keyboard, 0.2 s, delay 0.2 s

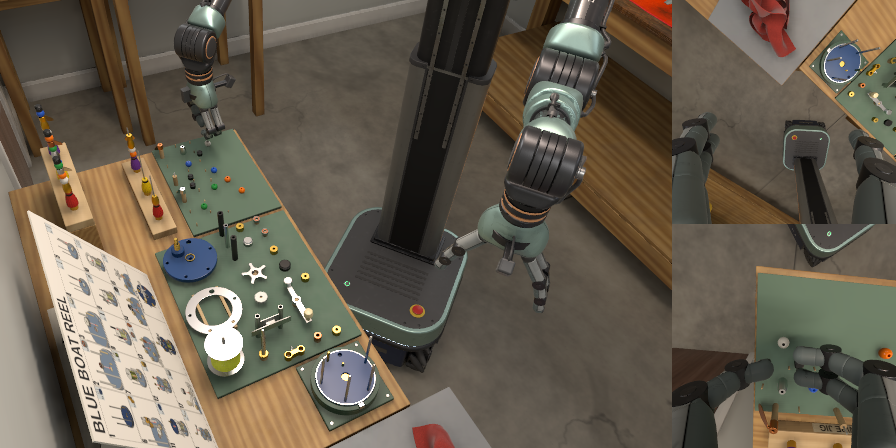R -242 956 1121, 0 100 0, 60 0 -80, 17, tips 0 -18 129, 12 16 130, -12 16 131. L 278 695 519, 0 100 0, -92 0 39, 126, tips 0 75 145, 12 -74 147, -12 -74 147. Base. Camera 1007, 6 75 66, 100 -7 0

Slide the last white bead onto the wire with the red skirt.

R> x1
